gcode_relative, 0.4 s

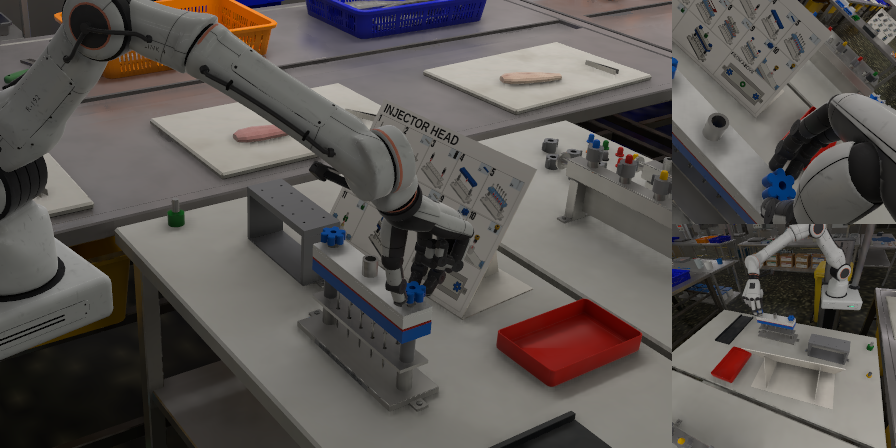R 460 -514 1048, 1 1 -100, 100 9 1, 31, tips 22 40 176, 34 92 178, 8 93 177, -14 61 79, -31 60 72. Base. Camera -519 -1332 1811, 62 63 -46, 72 -69 4

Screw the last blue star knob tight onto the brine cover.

G91 G1 X0.2 Y-0.4 Z0.0 A0.3 B0.1 C-16.1 S16.3
